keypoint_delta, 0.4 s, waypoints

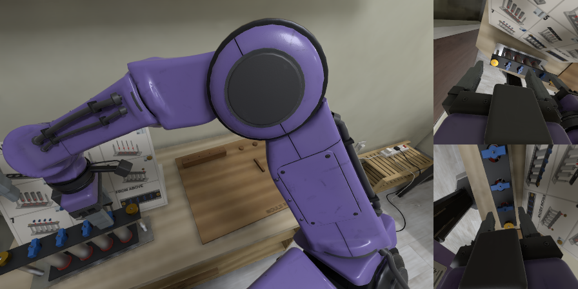R -265 408 203, 0 100 0, -43 0 90, 53. L -453 320 167, 0 100 0, 83 0 56, 94. Base. Head -34 43. Camera 1426, 0 69 73, 100 0 0

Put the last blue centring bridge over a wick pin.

R551443530502500495497500504 L500500500 B500500500
